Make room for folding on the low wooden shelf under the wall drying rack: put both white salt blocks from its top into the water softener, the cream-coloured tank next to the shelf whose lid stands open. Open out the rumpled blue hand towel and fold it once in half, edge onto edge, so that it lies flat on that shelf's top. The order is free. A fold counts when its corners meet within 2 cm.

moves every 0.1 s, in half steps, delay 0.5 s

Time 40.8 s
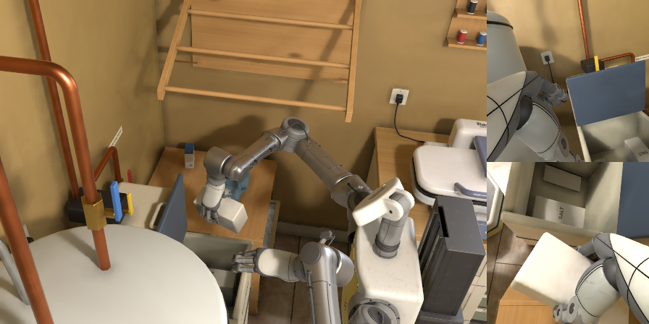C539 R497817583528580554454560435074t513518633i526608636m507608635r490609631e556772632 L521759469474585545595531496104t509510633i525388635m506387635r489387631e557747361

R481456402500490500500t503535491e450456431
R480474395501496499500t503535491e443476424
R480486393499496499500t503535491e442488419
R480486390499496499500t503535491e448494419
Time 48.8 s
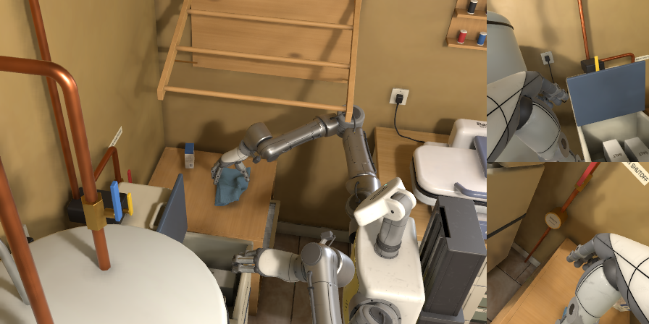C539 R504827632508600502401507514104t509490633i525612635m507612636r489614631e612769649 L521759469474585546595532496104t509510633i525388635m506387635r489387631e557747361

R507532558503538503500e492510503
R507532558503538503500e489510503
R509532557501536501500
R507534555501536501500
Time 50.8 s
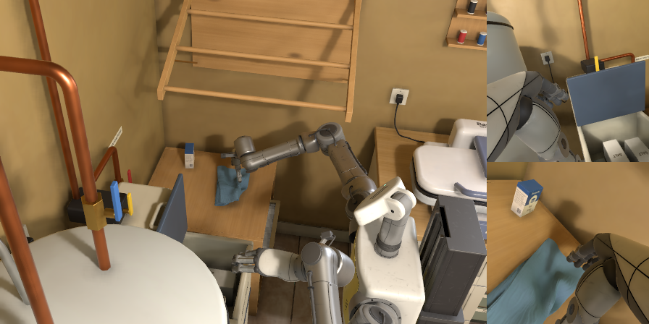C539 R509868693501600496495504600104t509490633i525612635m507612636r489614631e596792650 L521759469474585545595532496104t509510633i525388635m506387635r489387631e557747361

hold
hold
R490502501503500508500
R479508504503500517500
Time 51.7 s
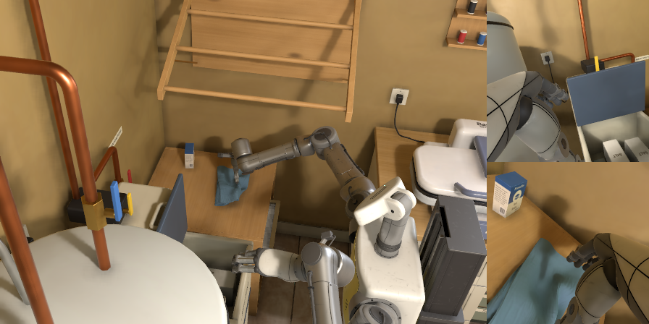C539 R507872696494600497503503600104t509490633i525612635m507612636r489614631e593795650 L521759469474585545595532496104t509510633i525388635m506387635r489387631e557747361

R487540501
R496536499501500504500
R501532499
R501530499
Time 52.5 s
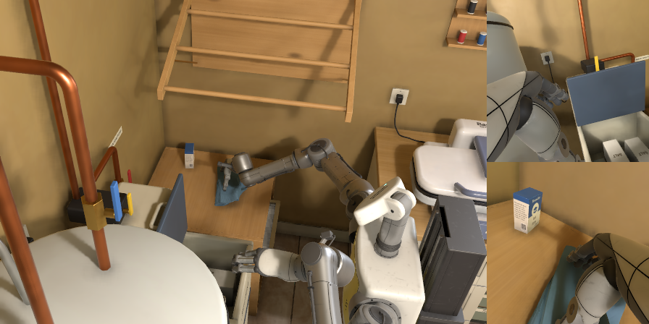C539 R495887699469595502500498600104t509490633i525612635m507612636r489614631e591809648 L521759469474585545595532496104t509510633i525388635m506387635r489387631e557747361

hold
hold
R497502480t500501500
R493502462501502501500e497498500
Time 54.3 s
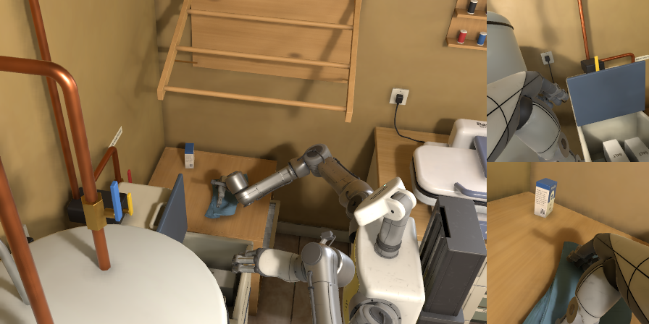C539 R488890674468595504506498600101t510496634i525612635m506613635r489614631e586813646 L521759469474585545595532496104t509510633i525388635m506387635r489387631e557747361

R455498500m500499501
R456500501
R459500501501502501500
R465500501e460504477
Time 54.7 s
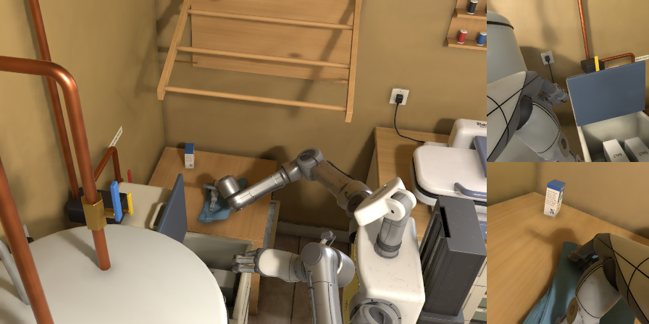C539 R480890669468594504508498600102t509494634i525612635m506612635r489614631e579817642 L521759469474585545595532496104t509510633i525388635m506387635r489387631e557747361

R479498501e477500486
hold
hold
hold
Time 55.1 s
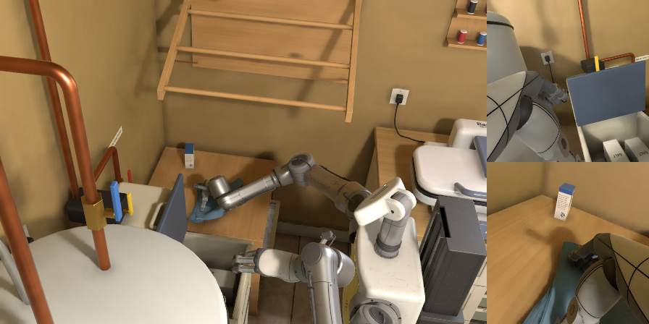C539 R470890670467594504508498600102t509494633i525612635m506612635r489614631e570820637 L521759469474585545595532496104t509510633i525388635m506387635r489387631e557747361

hold
Rm501500500
R497500500
R484500501500500503500
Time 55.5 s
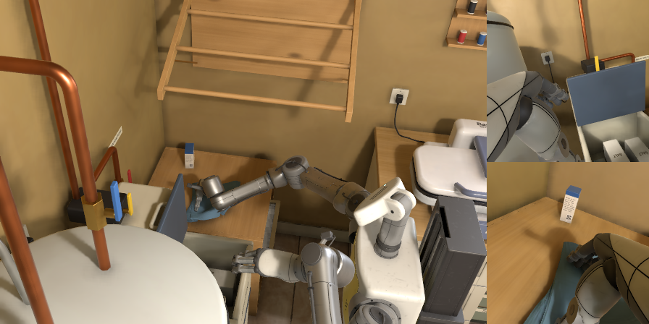C539 R467890670466594505509498600102t509494633i525612635m506612636r489614631e567820636 L521759469474585546595532496104t509510633i525388635m506387635r489387631e557747361

R472500503501500504500
R465500504503502506500
R463500503503502506500
R463498503503500506500
R465498504503502506500
R465500504503502506500m499500500
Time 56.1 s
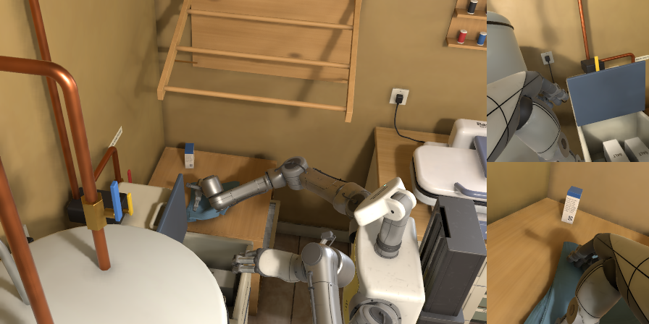C539 R463890671465594505509498600103t509494633i525612635m507612635r489614631e565821634 L521759469474585546595532496104t509510633i525388635m506387635r489387631e557747361

R463500503503502506500
R463498503503502506500
R465498504503502506500
R467500504
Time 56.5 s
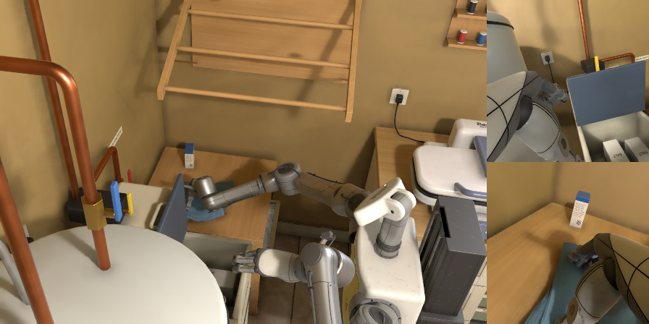C539 R455890672462592507510497599103t509494633i525612635m507612635r489614631e558823629 L521759469474585545595532496104t509510633i525388635m506387635r489387631e557747361

R473500501501500504500
R484498499
hold
R500500500m501500500r500499501
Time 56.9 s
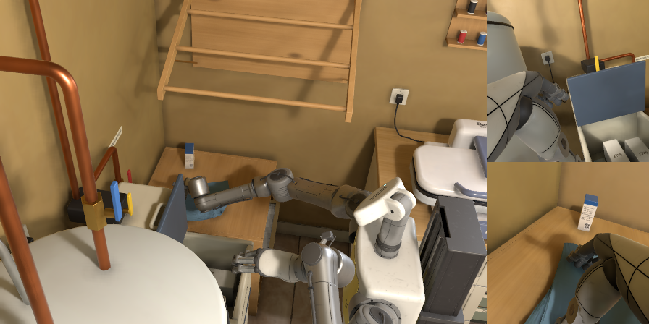C539 R447890673459591508512496599103t509494633i525612635m506613635r489614631e550825621 L521759469474585545595532496104t509510633i525388635m506387635r489387631e557747361

hold
Rt500501500
hold
hold
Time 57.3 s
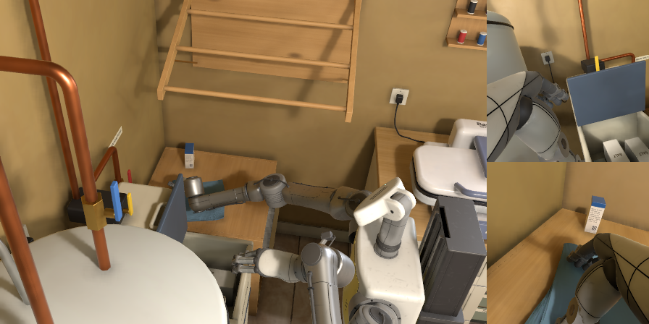C539 R443890673457590508512496599103t509494633i525612635m506613635r489614631e545826615 L521759469474585546595532496104t509510633i525388635m506387635r489387631e557747361

hold
hold
Rr500499500
Rm499500500
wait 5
Rr500500499
hold
hold
hold
Rr499499501
hold
hold
Rm501500500
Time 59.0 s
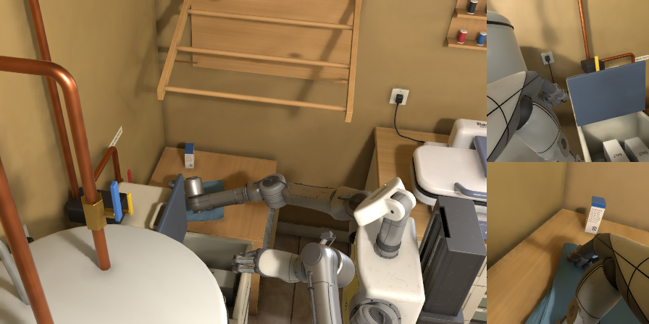C539 R443890674457590508511496599103t509493633i525612635m507613635r488613631e545826615 L521759469474585546595532496104t509510633i525388635m506387635r489387631e557747361

hold
Rr500499500
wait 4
Rm499500500r500500501
hold
R504490499
R506470497
R513450499e524470541
R524434499t500498500r500500499e535460555
R544434499t499496500e555464564
R568444500500500497500e572464569
R586458501499502493500e576464565
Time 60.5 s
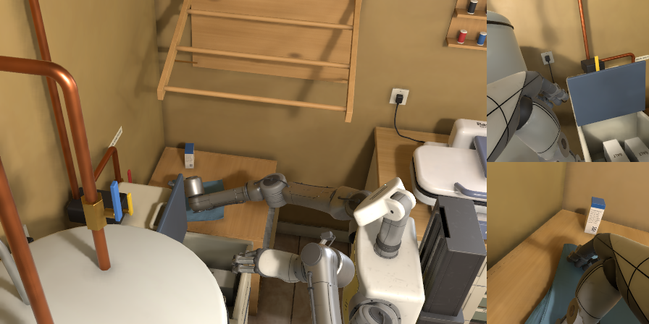C539 R444888673457590509512496599103t509494633i525612635m506613635r488613632e546825618 L521759469474585546595531496104t509510633i525388635m506387635r489387631e557747361

R596470503496502487500e575466555
R599482503493502482500e568464545
R600492504491502475500e555464535
R599498503490504470500e547466527
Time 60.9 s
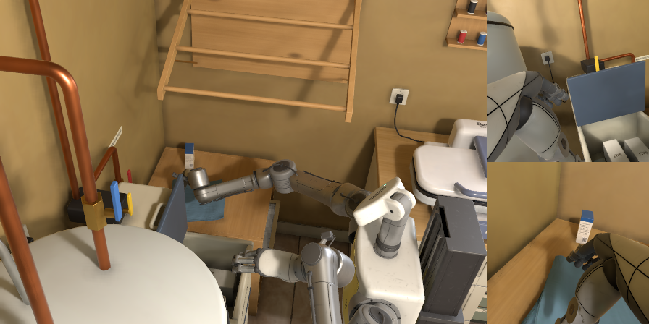C539 R453875673457590510512495599104t509490633i525612635m506613635r488613631e559816632 L521759469474585546595532496104t509510633i525388635m506387635r489387631e557747361

R593500503490504470500
R581502501493504473500
R561502501494504477500
R538500501496502484500
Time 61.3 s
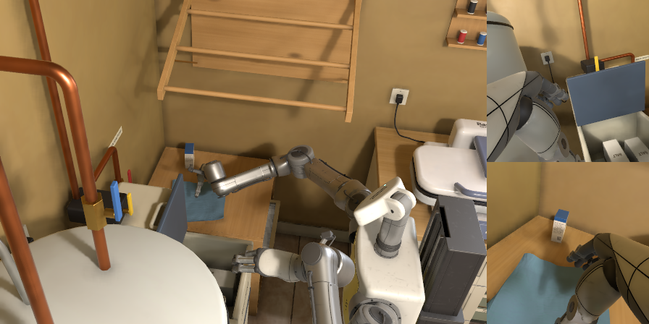C539 R474871674469595507514497599104t509490633i525612635m506613635r488613631e574809642 L521759469474585546595532496104t509510633i525388635m506387635r489387631e557747361

R518498501
hold
hold
hold
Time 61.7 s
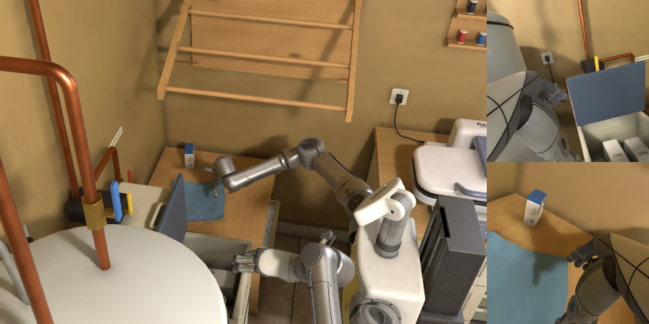C539 R491872674487599503517499599104t509490633i525612635m506613635r488613631e582804646 L521759469474585545595532496104t509510633i525388635m506387635r489387631e557747361

R489516506500492497500
R476536513500484494500
R467556516503480492500
R467566516503478492500
R479562510501484496500
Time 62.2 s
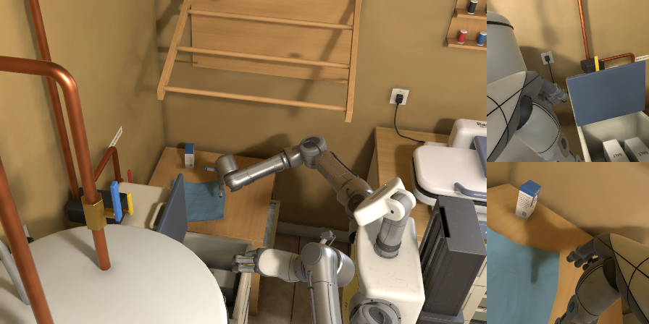C539 R494872675490599502517500599104t509490633i525612635m506613635r488613631e582803646 L521759469474585545595532496104t509510633i525388635m506387635r489387631e557747361

R490550504501492499500e479526484
R497538500
R500528500
R501518499
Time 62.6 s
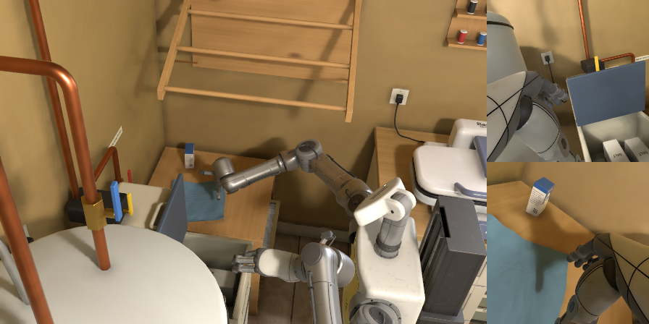C539 R488882677495600501505499600104t509490633i525612635m506613635r488613631e576810643 L521759469474585545595532496104t509510633i525388635m506387635r489387631e557747361

hold
Rm501500500
Rm501500500
R503500497
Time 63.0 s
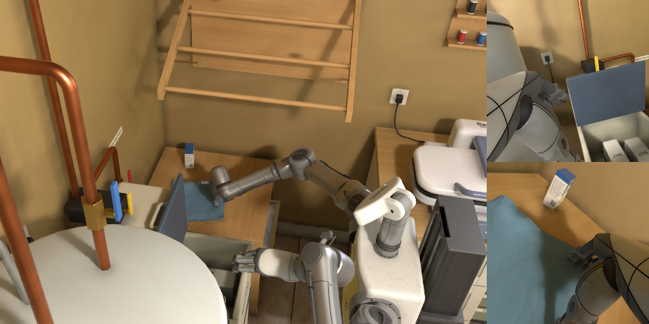C539 R486892678497600501499499600104t509490633i525612635m506613635r488613631e573815640 L521759469474585545595532496104t509510633i525388635m506387635r489387631e557747361

R518500490500504500500
R534500483500506500500
R544500482500506500500
R547502479500508500500
R548502477500508500500
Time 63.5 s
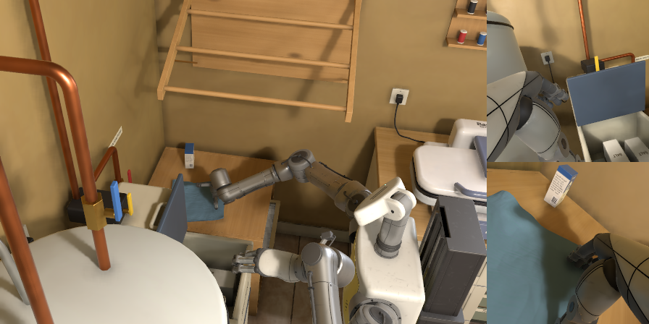C539 R486894678497600502499498600104t509490633i525612635m506613635r488613631e573815640 L521759469474585546595532496104t509510633i525388635m506387635r489387631e557747361

R545500477499508499500m499499501
R547502479499508499500
R548502480500506500500e530484513
R548502480500506500500
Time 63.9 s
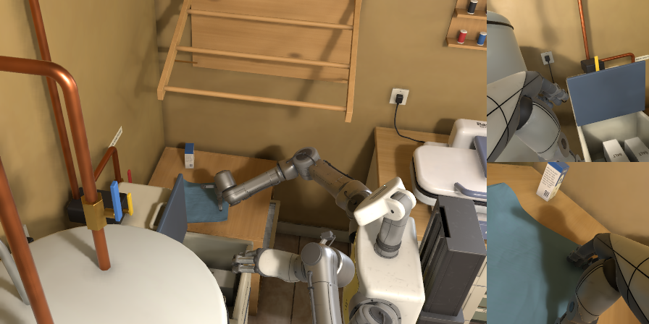C539 R494894675496600502505498600104t509490633i525612635m507613635r488613631e580814643 L521759469474585546595532496104t509510633i525388635m506387635r489387631e557747361

R549502482499506499500
R549502482499504499500
R549502482499504499500
R549502484m499498500
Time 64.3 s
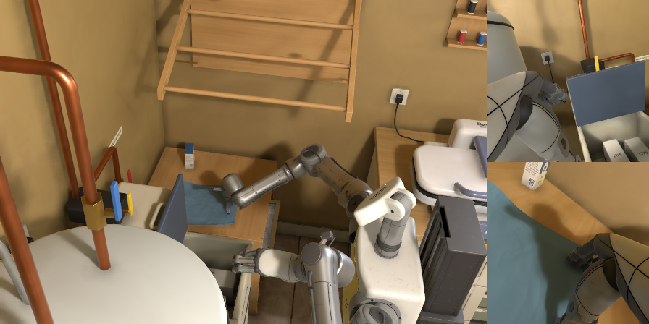C539 R503894670496600503510498600104t509490633i525612635m507614635r488613631e587811646 L521759469474585546595532496104t509510633i525388635m506387635r489387631e557747361

R549502484499502499500
R551502486
R551502486499502499500
R551502486t500501500
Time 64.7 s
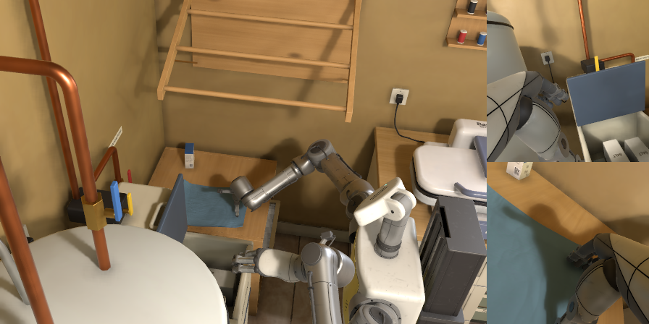C539 R513894667496600503513498599104t509490633i525612635m507613636r488613631e594808649 L521759469474585546595532496104t509510633i525388635m506387635r489387631e557747361

R551502486499502499500
R551502486500502500500e521478504
R549502487500502500500e524476504
R547502487499502499500t500501500
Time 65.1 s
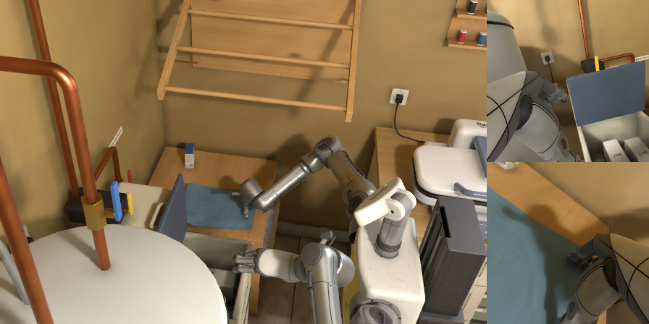C539 R523894664496600502514498599104t509490633i525612635m507612635r488613631e601805650 L521759469474585546595532496104t509510633i525388635m506387635r489387631e557747361

R540502489
R525502494t500502500
R511502497
Rt500502500m499500500
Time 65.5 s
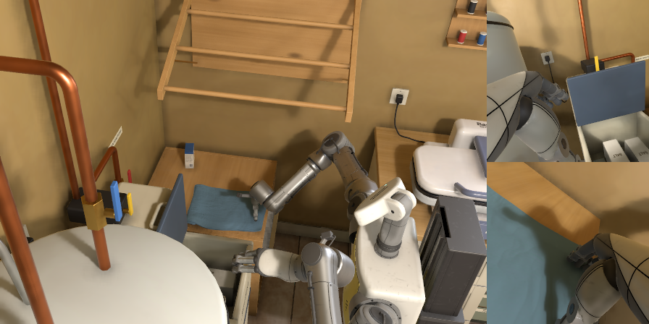C539 R533894661496600503516498599104t509490633i525612635m506612635r488613631e607800651 L521759469474585546595532496104t509510633i525388635m506387635r489387631e557747361

Rt500503500
hold
R504502499500502500500
hold
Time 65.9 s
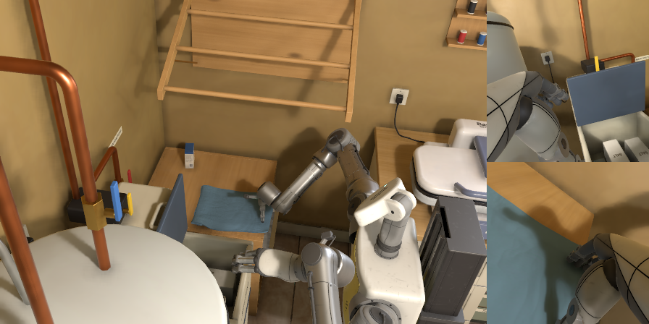C539 R538894660496600503516498599104t509491633i525612635m507612635r488613631e610798652 L521759469474585546595532496104t509510633i525388635m506387635r489387631e557747361

hold
Rt500501501m499499501
hold
hold
Rt500501500
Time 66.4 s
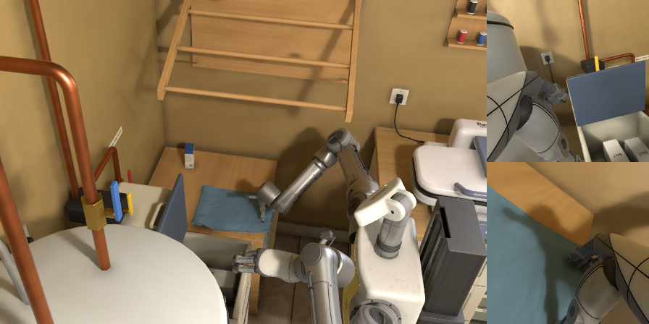C539 R539894660496600503517498599103t509493633i525612635m506613635r488613631e610798652 L521759469474585546595532496104t509510633i525388635m506387635r489387631e557747361

hold
hold
Rm499499500
hold
hold
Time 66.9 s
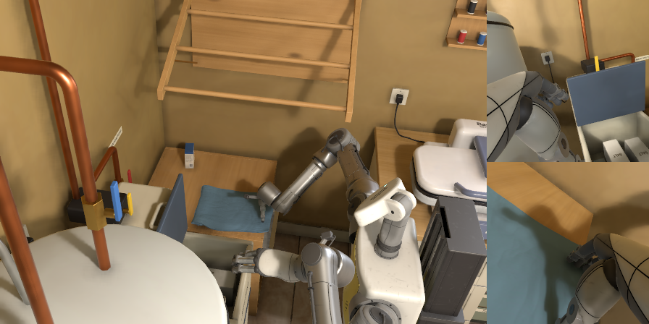C539 R539894660497600503517498599103t509493633i525612635m506613636r488613631e610798652 L521759469474585546595532496104t509510633i525388635m506387635r489387631e557747361

hold
hold
hold
hold
hold
hold
hold
hold
hold
hold
hold
hold
hold
hold
Rm500499500
hold
hold
hold
hold
hold
hold
Rm499499501
hold
hold
hold
Rm499499500
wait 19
R501480499
R501458499
R492442500499494499500t500498500
R479438501497486500500t499496500m501501500
R463446503496476499500
R451458504494470497500
R446470506494466497500
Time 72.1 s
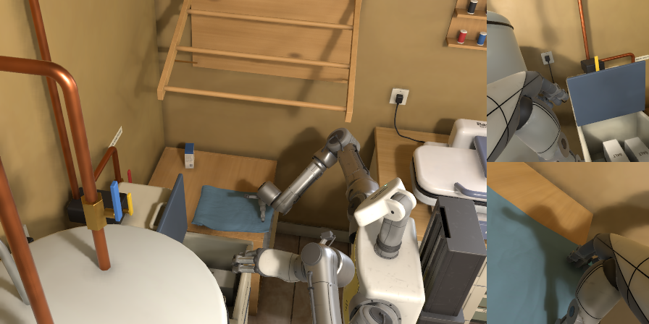C539 R539891660497600502517498599102t509494633i525612635m506612635r488613631e611795652 L521759469474585545595532496104t509510633i525388635m506387635r489387631e557747361

R445476507494464497500
R445480504496464499500
R445482504496466499500
R446484506496466496500
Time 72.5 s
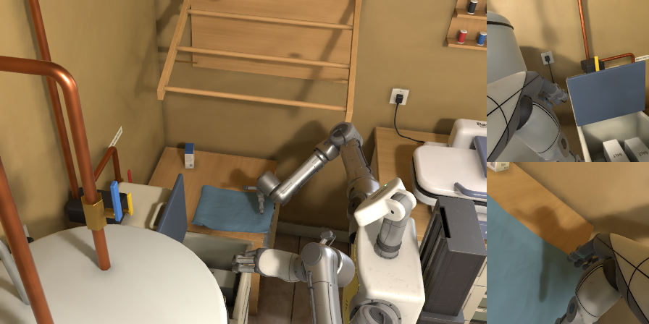C539 R533880660498600499504501600104t509490633i525612635m507613636r488613631e611789652 L521759469474585545595532496104t509510633i525388635m506387635r489387631e557747361

R446486506496464496500e472504497
R448488504497464497500
R449490503497466497500
R451494504496466496500
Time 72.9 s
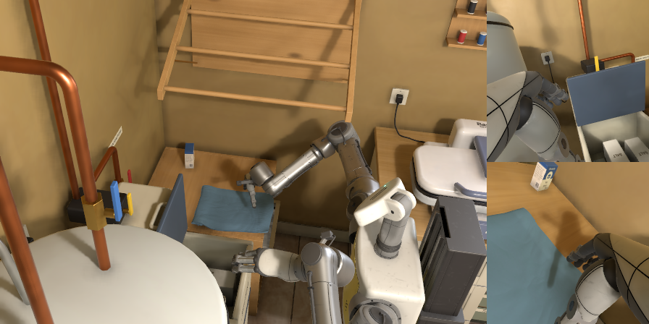C539 R521875661501600495477505597104t509490633i525612635m507613636r488613631e608789652 L521759469474585545595532496104t509510633i525388635m506387635r489387631e557747361

R451496504497466494500
R451498501497466494500
R452500503497464494500
R452502503499464496500
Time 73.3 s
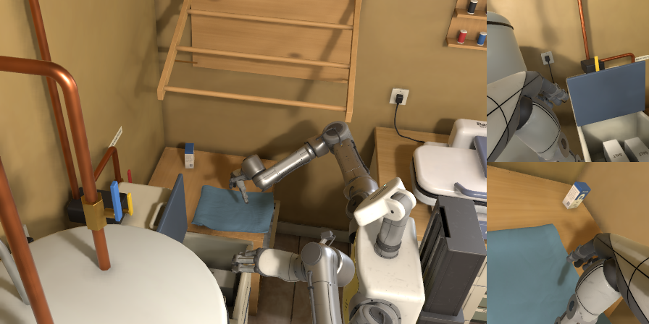C539 R509873663507600493453509588104t509490633i525612635m507613636r488613631e602791651 L521759469474585545595532496104t509510633i525388635m506387635r489387631e557747361

R453506501500466494500
R453506501499466493500
R452506503499466493500
R452506503499466493500
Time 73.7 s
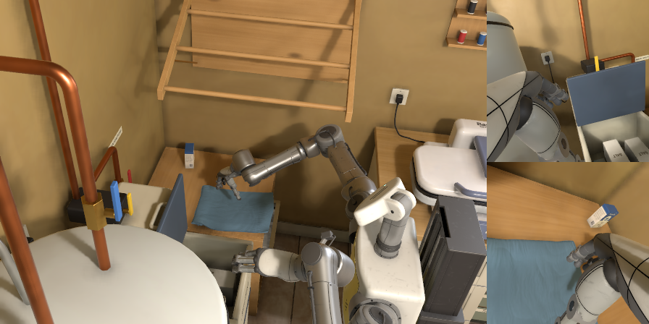C539 R498873664514599492432515572104t509490633i525612635m507613636r488613631e594794650 L521759469474585545595532496104t509510633i525388635m506387635r489387631e557747361

R455504503499466493500
R456504501500466494500
R459504501499468496500
R467502501500476497500e448508476
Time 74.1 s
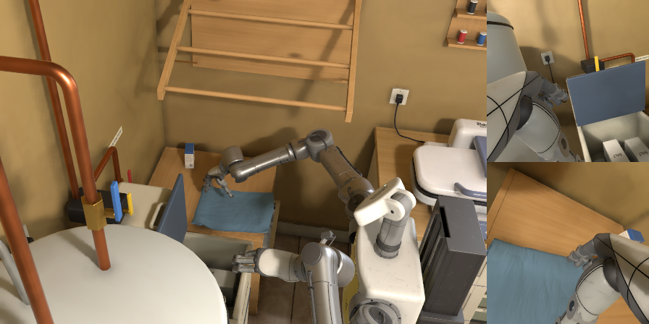C539 R487874665521598495417520551104t509490633i525612635m507613636r488613631e584798647 L521759469474585545595532496104t509510633i525388635m506387635r489387631e557747361

R477500500501484499500
R490498499501492499500
hold
hold
